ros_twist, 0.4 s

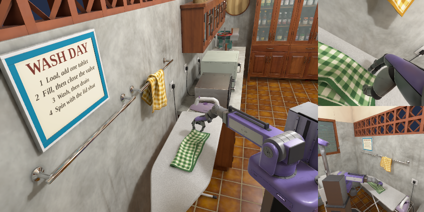R 130 -602 953, 14 -6 -99, 53 -84 13, 40, tips 15 20 122, 24 75 123, 6 75 123, -8 31 78, -18 32 71. Camera 845 493 1879, -32 -82 -48, -91 41 -9

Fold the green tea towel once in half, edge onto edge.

twist: {linear: {x: 0.042, y: 0.096, z: -0.002}, angular: {x: -0.33, y: -0.32, z: 0.92}}
gripper: {position: 0.040}
thumb: {thumb_x: 0.000, thumb_y: 0.000, thumb_z: 0.000}
index: {index_x: 0.000, index_y: 0.000, index_z: 0.000}
middle: {middle_x: 0.000, middle_y: 0.000, middle_z: 0.000}
ring: {ring_x: 0.000, ring_y: 0.000, ring_z: 0.000}
little: {little_x: 0.000, little_y: 0.000, little_z: 0.000}
